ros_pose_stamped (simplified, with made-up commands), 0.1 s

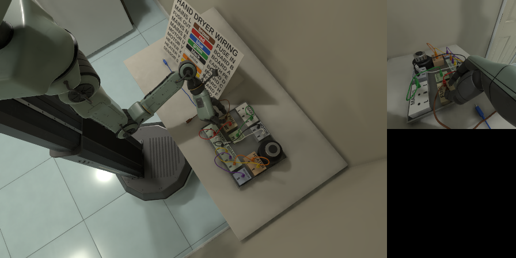R 494 18 957, 60 -12 -79, -20 -98 0, 9, tips 20 36 149, 21 76 150, 8 52 89, -13 49 79. Base. Camera 416 -348 2045, -5 28 -96, 99 -9 -8
pose: {position: {x: 0.4940, y: 0.0179, z: 0.9575}, orientation: {x: 0.941, y: -0.093, z: 0.323, w: 0.030}}
gripper: {position: 0.0093}
thumb: {thumb_x: 0.0197, thumb_y: 0.0359, thumb_z: 0.1486}
index: {index_x: 0.0210, index_y: 0.0762, index_z: 0.1503}
middle: {middle_x: 0.0083, middle_y: 0.0524, middle_z: 0.0890}
ring: {ring_x: -0.0134, ring_y: 0.0487, ring_z: 0.0793}
base: {forward: 0.0000, left: 0.0000, turn_left: 0.000}

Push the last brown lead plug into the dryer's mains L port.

pose: {position: {x: 0.4858, y: 0.0200, z: 0.9962}, orientation: {x: 0.942, y: -0.081, z: 0.324, w: 0.040}}
thumb: {thumb_x: 0.0195, thumb_y: 0.0361, thumb_z: 0.1486}
index: {index_x: 0.0207, index_y: 0.0764, index_z: 0.1499}
middle: {middle_x: 0.0083, middle_y: 0.0526, middle_z: 0.0890}
ring: {ring_x: -0.0134, ring_y: 0.0488, ring_z: 0.0786}
